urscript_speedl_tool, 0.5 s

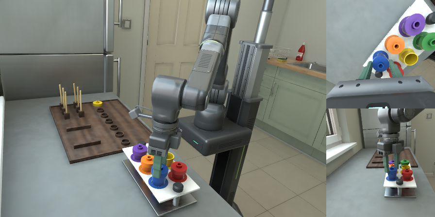R 30 413 559, 0 100 -1, 28 1 96, 47. Base. Camera 523, 4 39 92, 100 -9 0

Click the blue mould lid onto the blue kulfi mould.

speedl(in_tool([0.000, 0.001, 0.028, -0.01, 0.00, 0.00]), a=5)
rq_move(168)
set_base([0.000, 0.000, 0.000])
